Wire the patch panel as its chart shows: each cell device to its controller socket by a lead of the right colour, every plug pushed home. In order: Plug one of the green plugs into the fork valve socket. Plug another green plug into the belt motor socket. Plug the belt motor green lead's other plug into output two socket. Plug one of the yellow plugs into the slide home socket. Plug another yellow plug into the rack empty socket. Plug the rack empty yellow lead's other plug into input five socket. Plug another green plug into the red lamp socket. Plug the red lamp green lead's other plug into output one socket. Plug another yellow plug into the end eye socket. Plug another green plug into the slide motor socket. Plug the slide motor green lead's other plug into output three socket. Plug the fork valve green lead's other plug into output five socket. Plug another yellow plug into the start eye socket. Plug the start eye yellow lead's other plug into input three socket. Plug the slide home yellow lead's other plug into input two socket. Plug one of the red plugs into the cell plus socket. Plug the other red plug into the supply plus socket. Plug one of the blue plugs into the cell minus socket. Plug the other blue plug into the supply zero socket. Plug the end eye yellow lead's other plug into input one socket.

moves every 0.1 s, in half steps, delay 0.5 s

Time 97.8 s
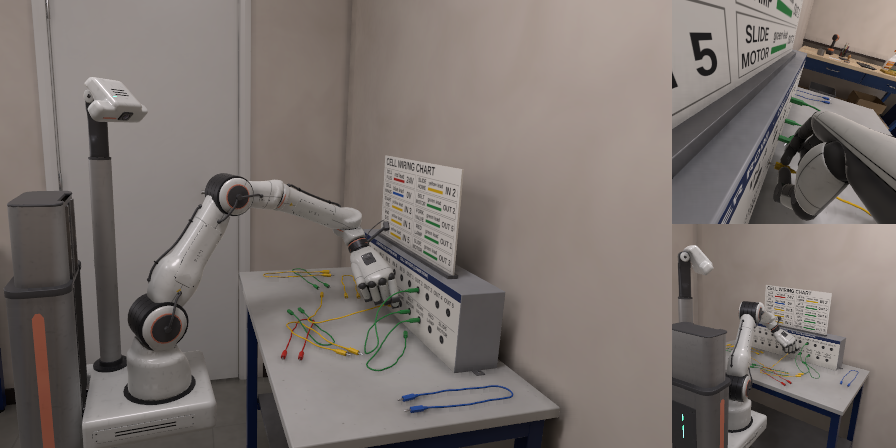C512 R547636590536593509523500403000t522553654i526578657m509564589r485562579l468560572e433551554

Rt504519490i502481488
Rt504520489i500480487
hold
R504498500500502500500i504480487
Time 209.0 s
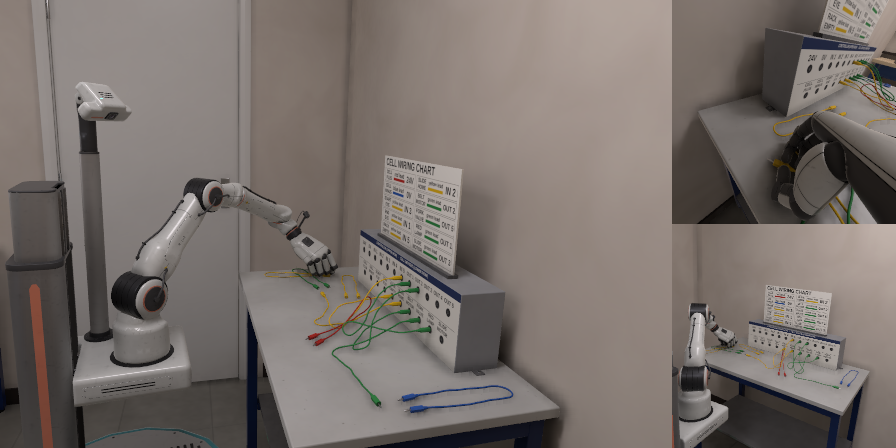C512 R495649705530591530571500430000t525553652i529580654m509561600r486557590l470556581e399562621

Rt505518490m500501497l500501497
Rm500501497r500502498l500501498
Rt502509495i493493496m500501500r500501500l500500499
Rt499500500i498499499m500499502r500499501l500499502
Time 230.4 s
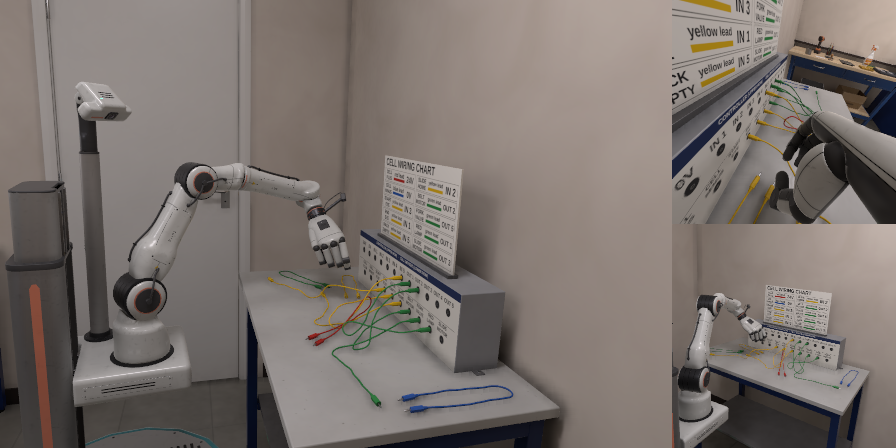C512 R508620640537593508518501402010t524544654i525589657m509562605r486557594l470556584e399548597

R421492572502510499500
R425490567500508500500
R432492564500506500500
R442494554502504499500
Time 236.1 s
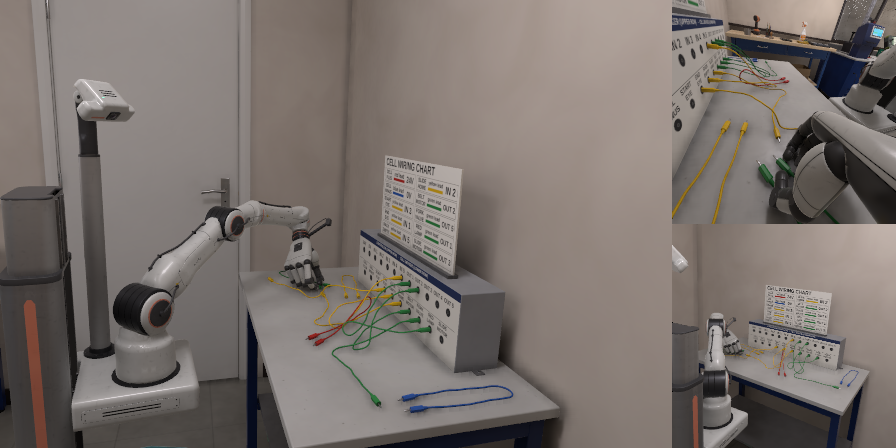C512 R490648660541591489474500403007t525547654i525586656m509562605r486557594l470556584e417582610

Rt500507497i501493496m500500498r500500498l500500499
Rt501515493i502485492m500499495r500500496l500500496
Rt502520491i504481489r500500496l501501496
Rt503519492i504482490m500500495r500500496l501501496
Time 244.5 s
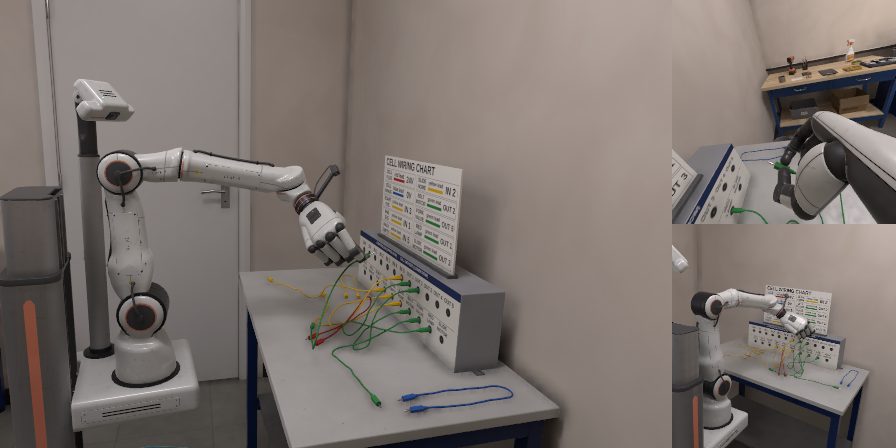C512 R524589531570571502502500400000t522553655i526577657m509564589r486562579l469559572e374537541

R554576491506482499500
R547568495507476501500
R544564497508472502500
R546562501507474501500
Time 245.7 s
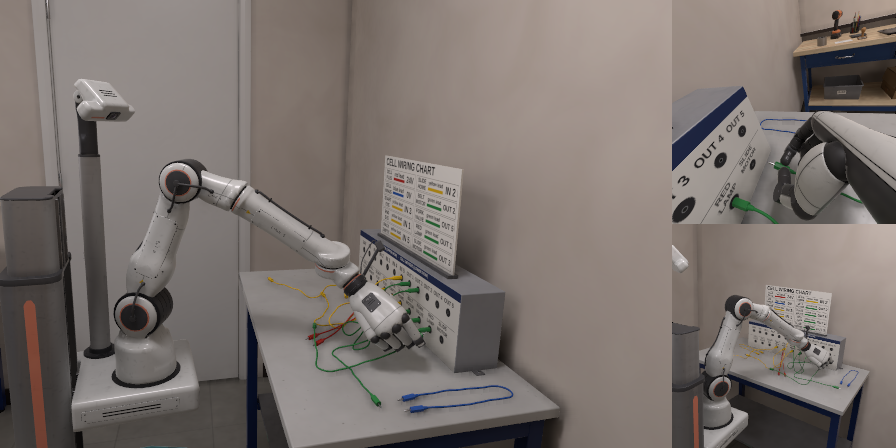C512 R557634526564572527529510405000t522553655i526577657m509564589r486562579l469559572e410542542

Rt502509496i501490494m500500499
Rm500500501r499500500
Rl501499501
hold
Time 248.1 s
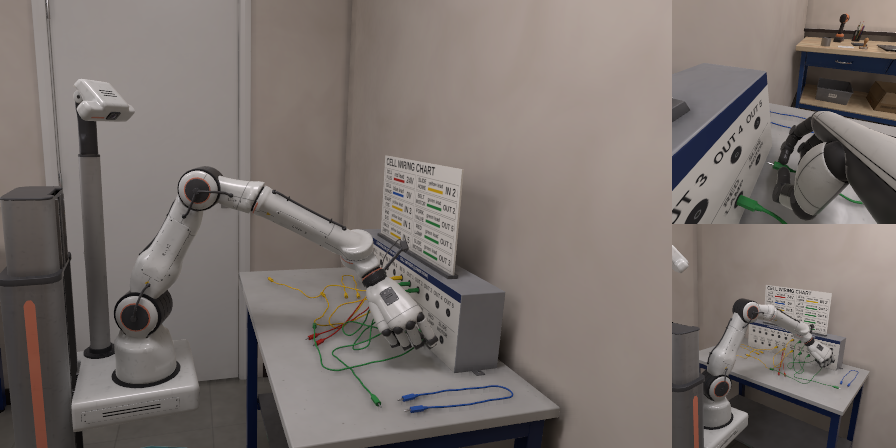C512 R560636527544587521526510404000t523553655i529577657m510564588r485562579l468559572e421547543

R505496502i503488493
R509498504
R508498502t502509496i501490494
R508496502
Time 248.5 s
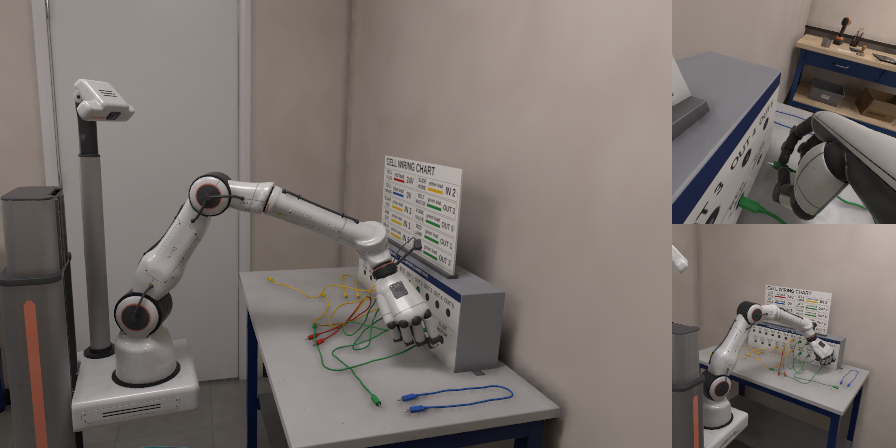C512 R561635527534592518525509404000t523552655i530577657m510564588r485562579l468559572e426549544

R505498502
R505498502t502511495i502489493
R504498500t502510496i502490494
R505498502
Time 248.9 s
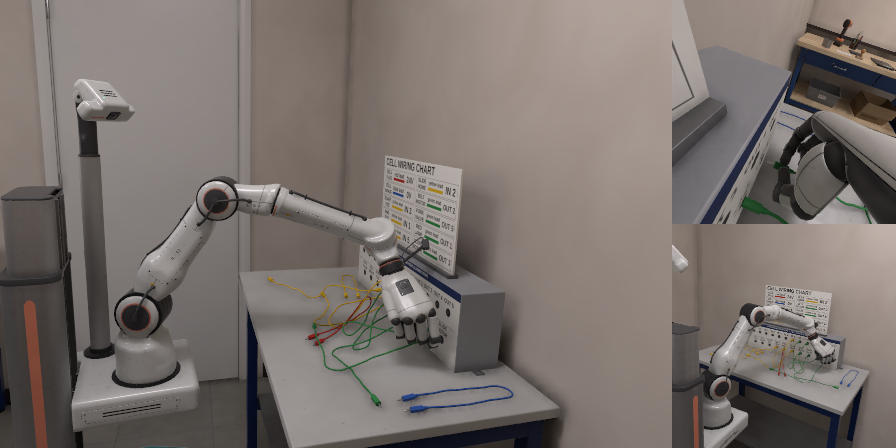C512 R562635528529594517524510404000t523552655i528577657m510564588r485562579l468559572e430552544

R505498502
R505498502
hold
Rt503512495i503488493
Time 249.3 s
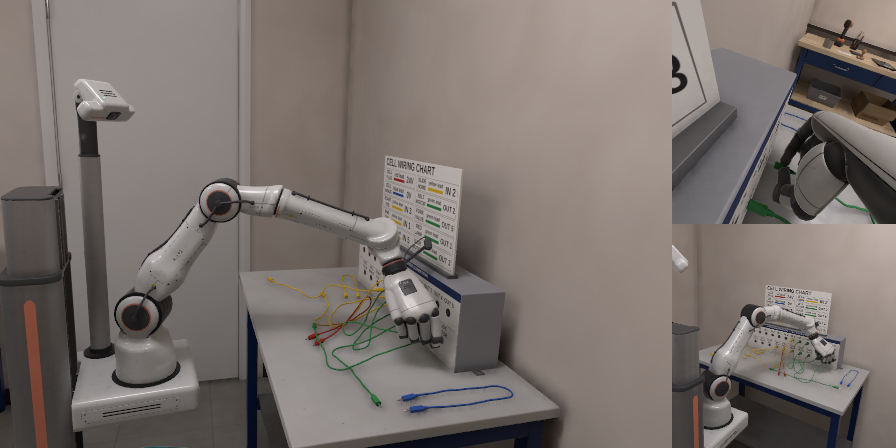C512 R564635528529594517524510404000t523552655i526577657m510564588r485562579l468559572e431553545

Rt503514494i503486491
Rt503516493i503484490
Rt504518491i503482488
Rt504517492i504483489
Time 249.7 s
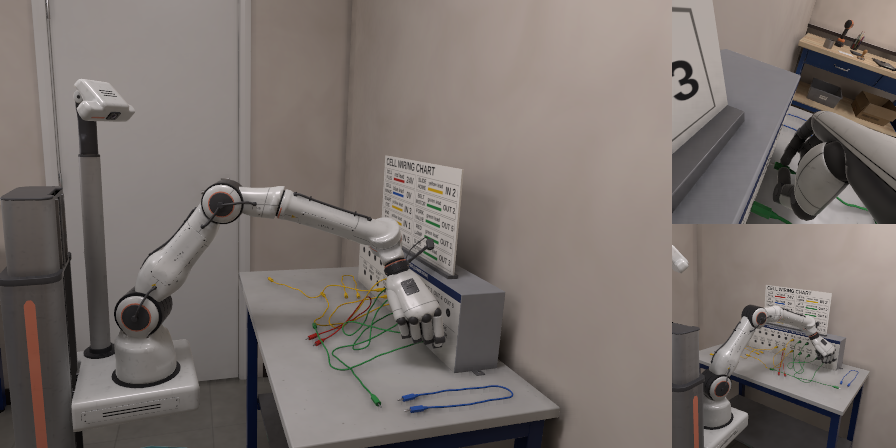C512 R565635528529594517524510404000t522552655i526577657m510564588r485562579l468559572e432554545

Rt504519491i504481488
R504498503500502500500t504517492i504483489
R507498505500506500500t504519490i504481487
R509496509500506500500t505521489i505479486
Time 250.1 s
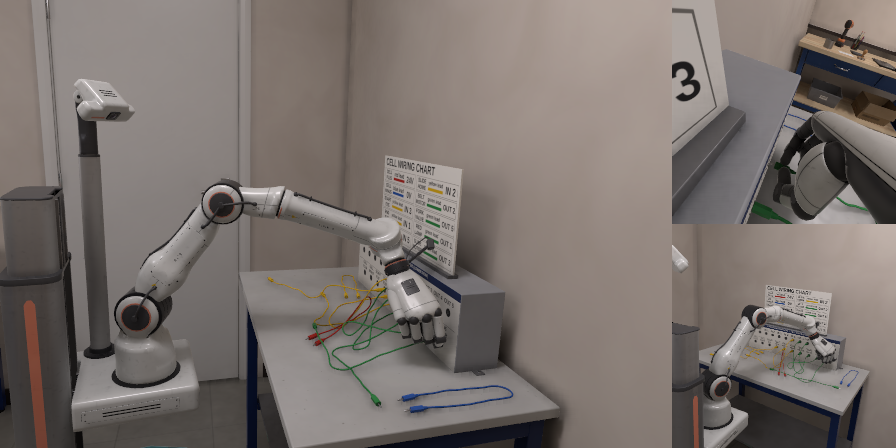C512 R565635528529594517525510404000t522552655i526577657m510564588r485562579l468559572e432554545

R508496507500504500500
R510496506499504498500
R513498507
R513496507
R514496509
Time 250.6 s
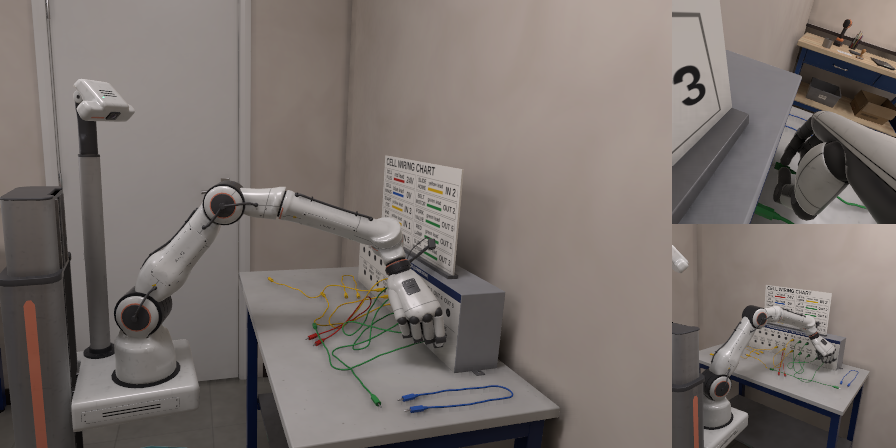C512 R566635529529594516522510403000t522553655i526578657m510564588r485562579l468559572e434555545

hold
hold
R505496504t504511495i503487493
R501498502t500501500i500499500
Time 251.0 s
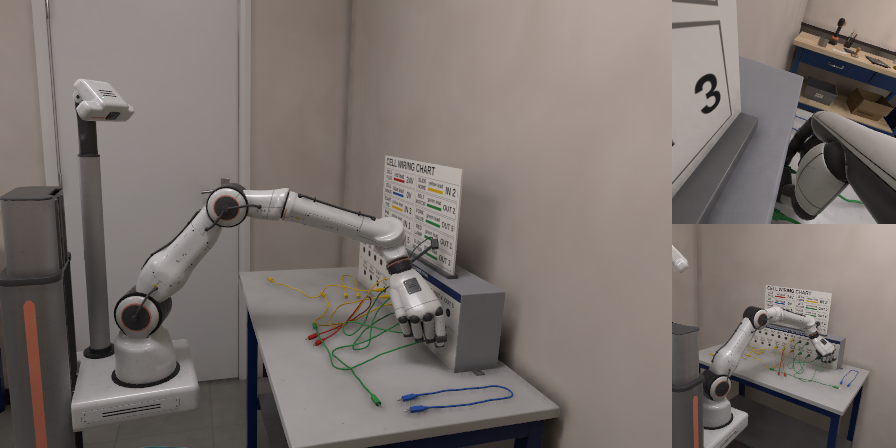C512 R567635529530594515519509402000t521553654i526578657m510564588r485562579l468559572e435556546

R500498500t500499500i500501500
R500498500t500498500i499502500
R490500498500498500500t500497500i499502500
R482500496500496500500t500497500i499502500
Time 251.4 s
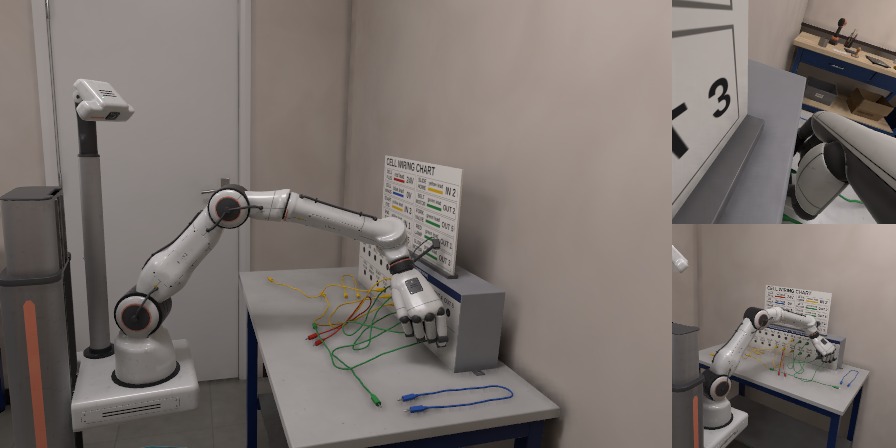C512 R568635529530594515519509402000t521553654i526578657m510564588r485562579l468559572e436557546

R476498493501496497500t501494500i499508499m500498505r500499502l500499502
R474498494501494497500t503496500i499508499m500497510r500497509l501497508
R478496493501494497500t503498500i499505499m500497511r500498506l501498505
R484498495501498497500i500501500m499500509r501496506l502497505
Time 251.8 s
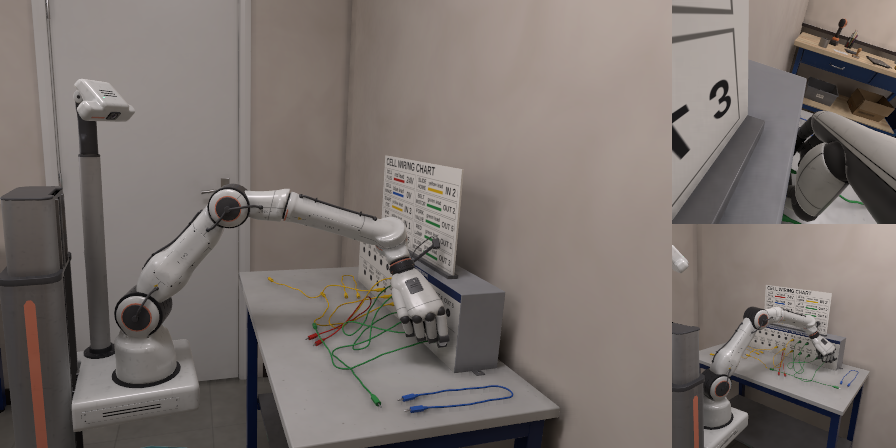C512 R568635529530594515520509403000t520551654i526580658m510564588r485562579l468559572e435556546

R487500498501498497500t501500500i500499500m499501506r500497505l502498504
R490498498m500500503r500498505
Rm500500503l501500503
Rr500501502l500500502
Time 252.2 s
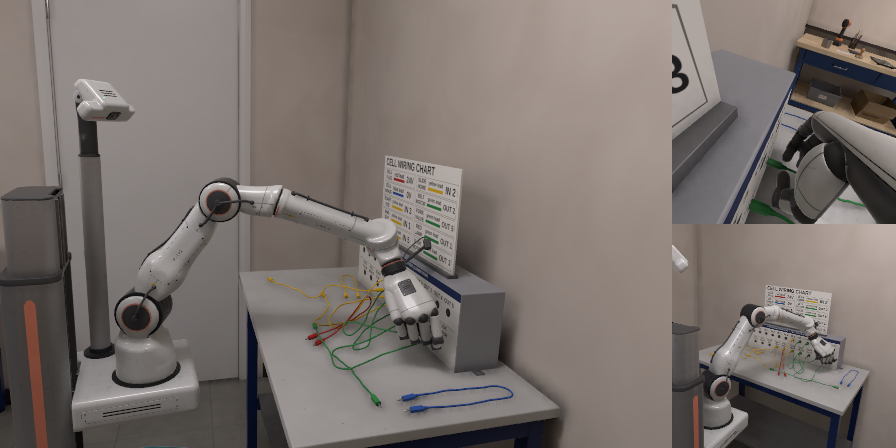C512 R563635528531594517524509403008t523546654i525588657m510561598r486559586l469557578e429552544

Rr500501502
Rr500501502l500501502
R498496501t501499500i500501500
R493486499
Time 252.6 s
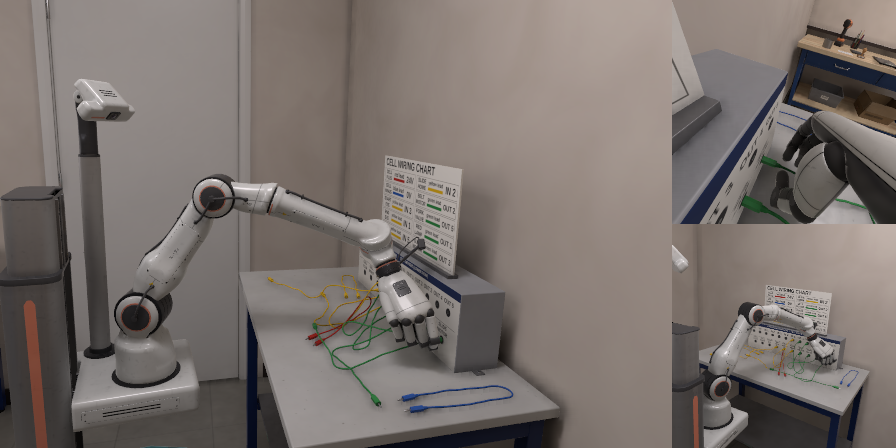C512 R561635528532593518525509404008t524546654i525588657m509561604r486556592l470555583e427550544

R486470499
R475450500500494500500
R464434505500488500500
R455422513499478498500
R449420518499468498500
R444430523499464498500
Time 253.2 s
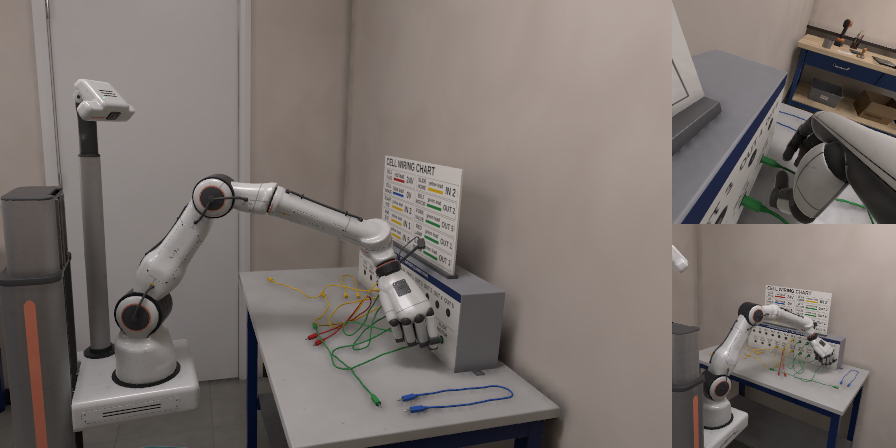C512 R560634527532593517525509404009t525545654i525589657m509561605r486557594l470555585e425549544

R443442526499462498500
R444454528501462497500
R443464528501462497500
R443476528501464497500
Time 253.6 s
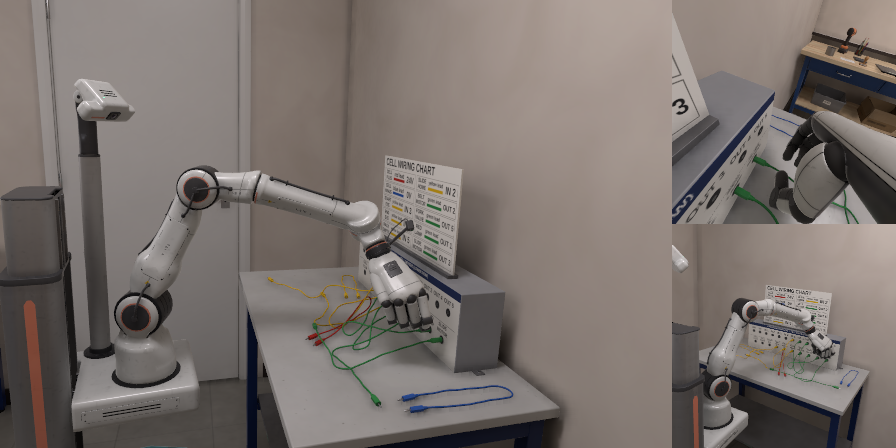C512 R552619530531593521538508408009t525545654i525589657m509561605r486557594l470555585e411542543

R443484528502466499500
R448490526502468499500
R450496525502470499500
R453500523502472499500
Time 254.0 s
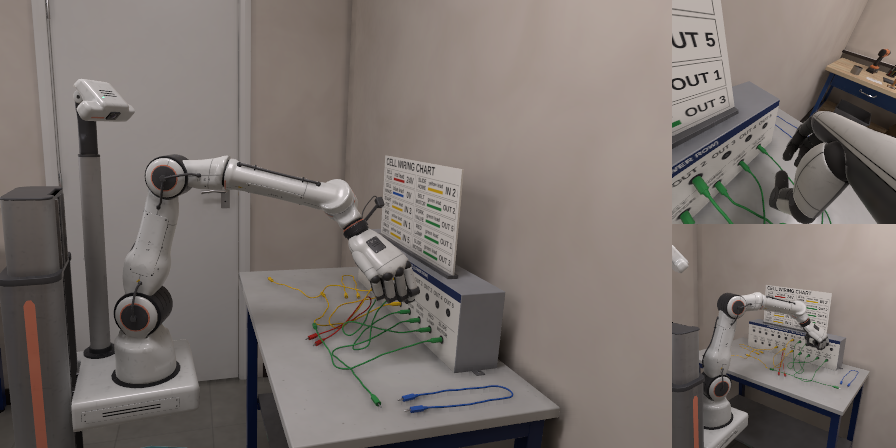C512 R540607536526592528563506422009t525545654i525589657m509561605r486557594l470555585e394538542

R458502523502472499500
R458506523502472499500
R459510520502472499500
R459514520504474500500
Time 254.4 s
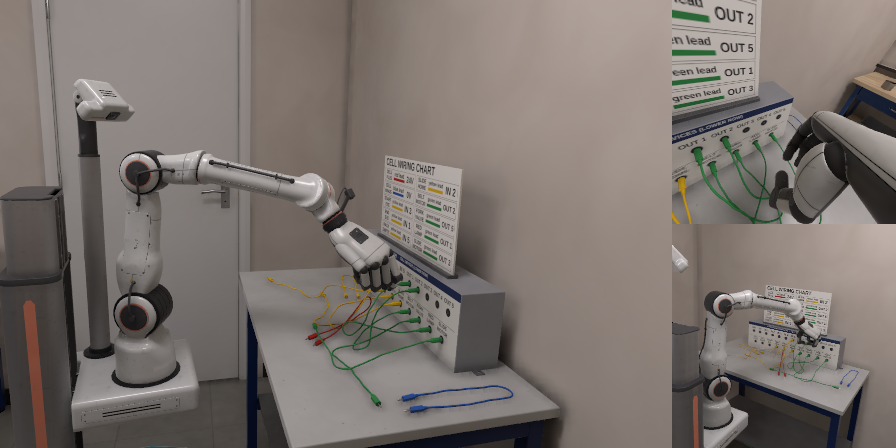C512 R527604542520592533580504441009t525545654i525589657m509561605r486557594l470555585e381537542

R459520522504474500500
R463524520502474499500
R465528519502474499500
R467532518503474501500
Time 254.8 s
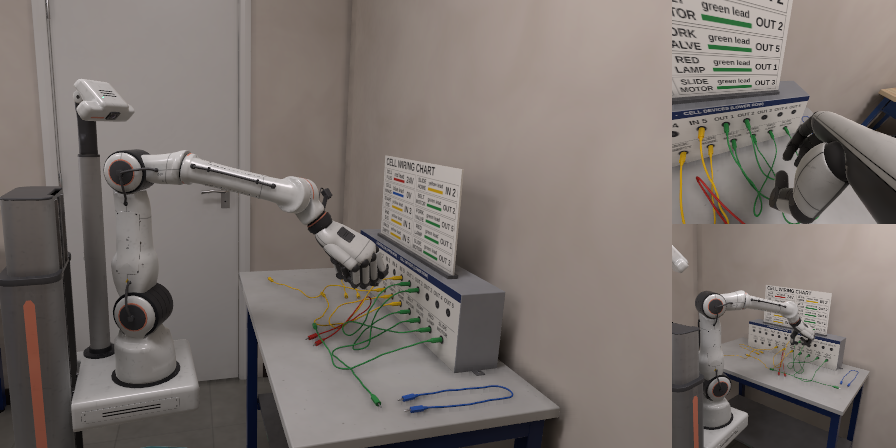C512 R517605548514592536591502459009t525545654i525589657m509561605r486557594l470555585e373537543

R468538517503474501500
R470542516504474500500
R472546515504474498500
R473554517502474499500
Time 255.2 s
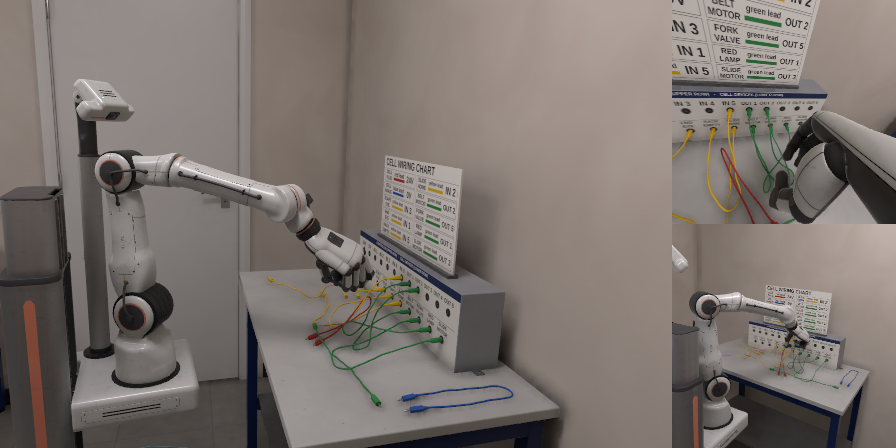C512 R509609552508592539598501478009t525545654i525589657m509562605r486557594l470555585e369537544

R473556517502474499500
R472558520503474501500
R473556521503478501500
R482542517503486501500
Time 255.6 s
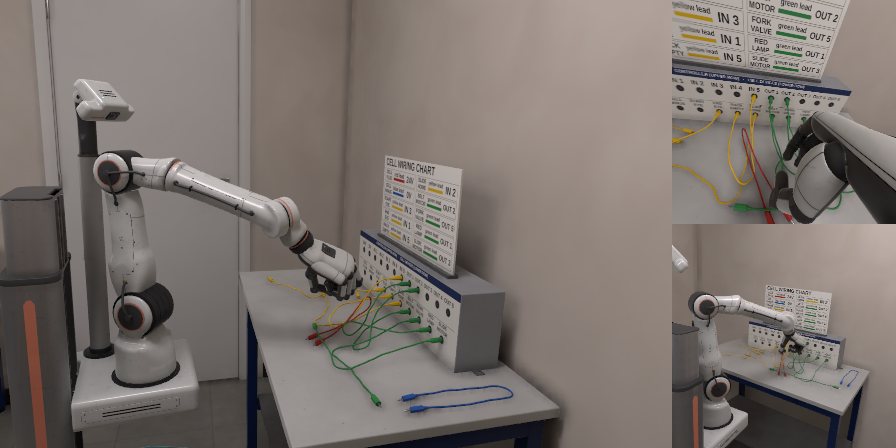C512 R501618556500591541600500498009t525545654i525589657m509561605r486557594l470555585e370537544

R490526510
R495514507
R496508505500500500500
hold
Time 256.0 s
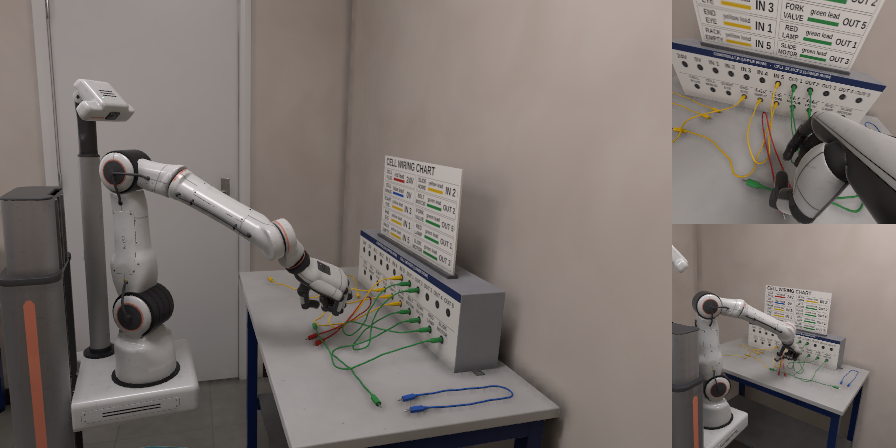C512 R495631561493591541598500518009t525545654i525589657m509562605r486557594l470555585e375537544

R500500500
hold
hold
R498506508
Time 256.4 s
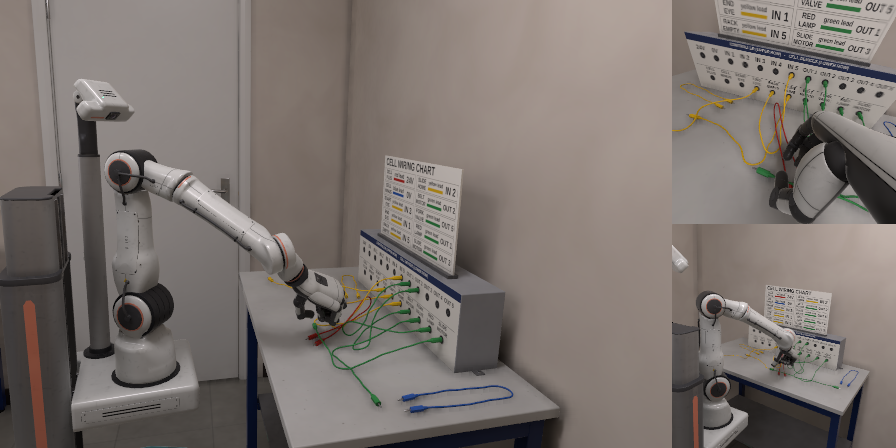C512 R493636563491590542597500522009t525545654i525589657m509561605r486557594l470555585e376537543

R494516519500502500500
R493528529500504500500
R491536534499504498500
R492538527
R497532515
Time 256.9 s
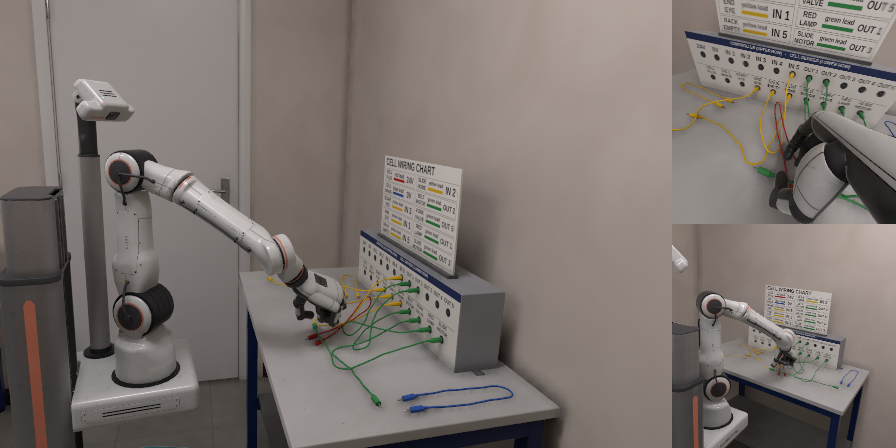C512 R493637564491590542597500522009t525545654i525589657m509562605r486557594l470555585e376537543

R499524507
R498516501
R497508499
hold
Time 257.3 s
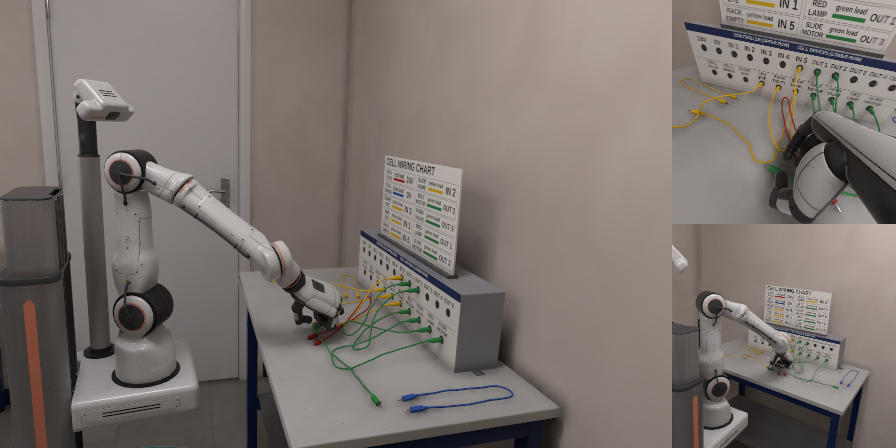C512 R491644570492591541598500520009t525545654i525589657m509562605r486557594l470555585e376537543

hold
Rt499505501i500495501
hold
Ri500495500
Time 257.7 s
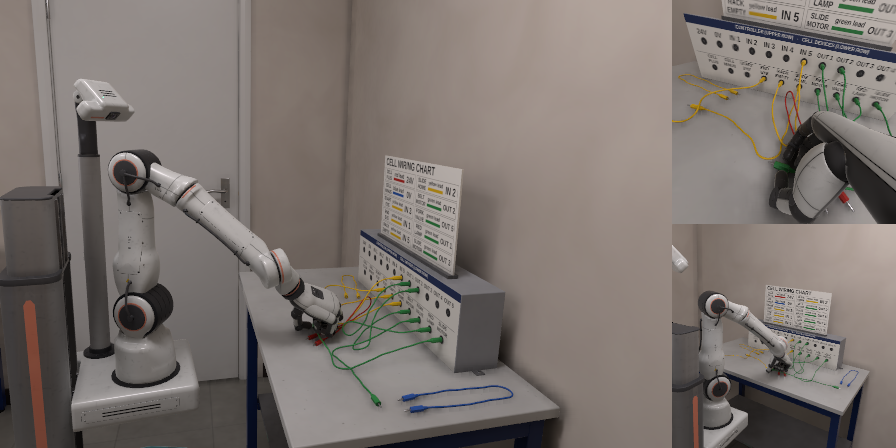C512 R491648571492591541598499520009t525545654i525589656m509561605r486557594l470555585e378537543

Rt499502500i500495500
Rt499502500i500495500
Rt499502500i500495500
Rt500502499i501497499l500500499
Rt501509495i502490494m500500496r500500496l500501497
